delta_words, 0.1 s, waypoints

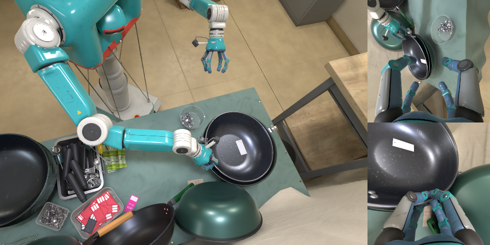R 237 858 177, 69 70 -18, -33 9 -94, 0, tips 0 -6 123, 7 0 122, 0 8 122, -13 0 122. L 233 743 556, 9 67 -74, -76 52 39, 66, tips 0 40 123, 40 0 123, 0 -40 123, -40 0 123. Camera 987, 12 92 37, 99 -13 0

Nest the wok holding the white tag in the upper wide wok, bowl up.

R right 8 up 2 near 2 tipaway 1 tipright 1 close 1t498528476i464500463m500463462r538500465 L right 0 tipaway 0 open 1t500500500i500500500m500500500r499500500
